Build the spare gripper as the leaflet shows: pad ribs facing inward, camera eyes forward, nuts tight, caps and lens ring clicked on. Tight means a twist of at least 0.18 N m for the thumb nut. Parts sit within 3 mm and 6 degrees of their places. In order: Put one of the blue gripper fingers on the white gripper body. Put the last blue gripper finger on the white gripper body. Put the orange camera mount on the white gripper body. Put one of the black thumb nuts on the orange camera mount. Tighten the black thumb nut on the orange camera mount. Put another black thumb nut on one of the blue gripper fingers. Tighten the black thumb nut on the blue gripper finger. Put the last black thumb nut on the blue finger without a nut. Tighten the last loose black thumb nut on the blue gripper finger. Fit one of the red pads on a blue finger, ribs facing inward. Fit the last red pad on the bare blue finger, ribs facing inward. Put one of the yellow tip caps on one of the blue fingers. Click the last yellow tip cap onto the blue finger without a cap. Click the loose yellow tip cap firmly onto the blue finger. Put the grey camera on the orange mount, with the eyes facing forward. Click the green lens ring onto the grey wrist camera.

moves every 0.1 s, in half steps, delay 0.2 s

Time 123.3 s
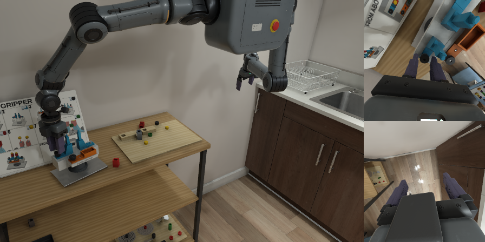C528 R606653670502595531582480554094e613606564 L380660484501600500596499472032e430534470

L500500500502390500500
L498500500500390500500
L498500502500390500500
L500500500500390500500
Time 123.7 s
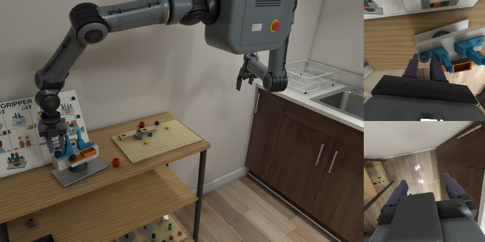C528 R606653670502595531582480554094e613606564 L380660483500600502586499550032e431534470

L502500498500388500500
L500500500500390500500
L500500500500390500500
L500500500500390500500
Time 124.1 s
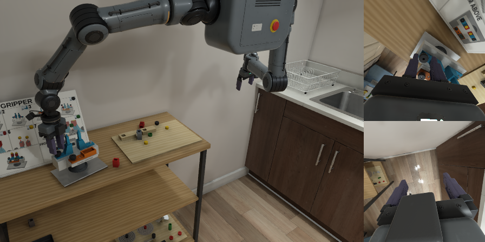C528 R606653670502595531582480554094e613606564 L381660483499600502518499598032e431535470

L502500500500390500500
L500500500500390500500
L500500500500390500500
L500500500500390500500
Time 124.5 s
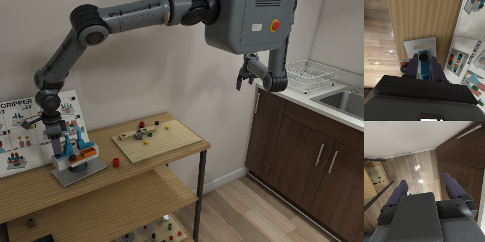C528 R606653670502595531582480554094e613606564 L382660483498600500438499578032e431535469

L500500500500390500500
L500500498500390500500
L500500500500390500500e500496502
L500500500500392500500
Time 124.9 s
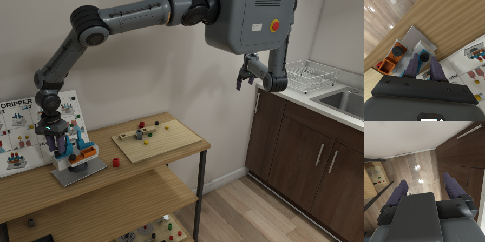C528 R606653670502595531582480554094e613606564 L382660484498600499400498505032e432536469

L500500502500408500500
L502500498500430500500
L500500500502462500500
L498500500500488500500
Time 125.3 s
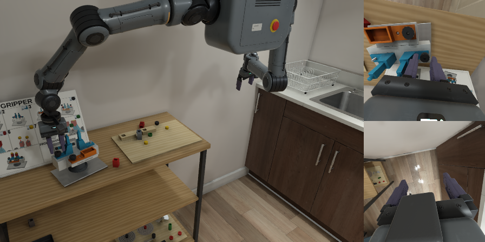C528 R606653670502595531582480554094e613606564 L382660484499600498421498439032e431536469

L500500500
hold
L500502500
L500510498
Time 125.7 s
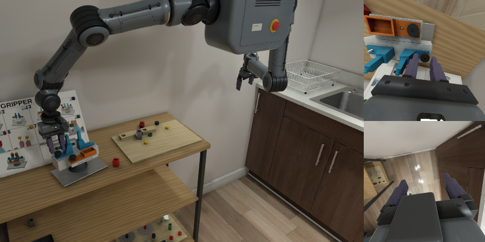C528 R606653670502595531582480554094e613606564 L382660485499600498424498435032e431536469

L500518496
L502514498
hold
hold
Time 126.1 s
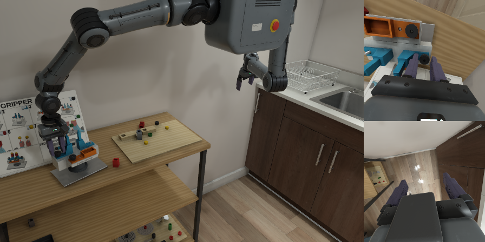C528 R606652670503595531582480554094e613606564 L382663484500600498424498435032e431538470

L498500500500500500492
hold
L500500500
L500500500500500500492
hold
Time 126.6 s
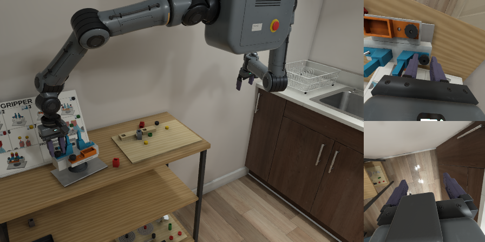C528 R606653670503595531582480554094e613606564 L382663484500600498424498435026e431538470

hold
L500500500500504500492
L500500500500524500500
L500500500500550500500
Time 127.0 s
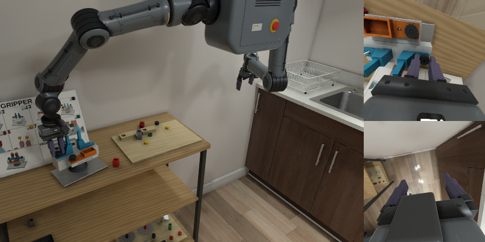C528 R606653670502595531582480554094e613606564 L382663484499600498423498436025e431538470

L500500500500574500500
L500500500500590500500
L500498500500596500500
L500498500500598500500
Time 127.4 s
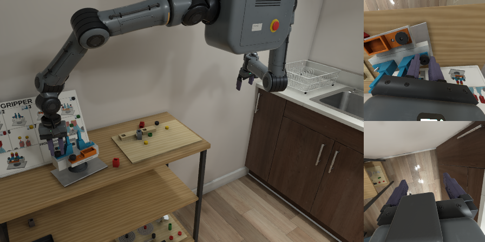C528 R606653670502595531582480554094e613606564 L382663484499600499401498484025e431538470

L500498500500598500500
L502498500500598498500
L502498500500596498500
L502498500500596500500
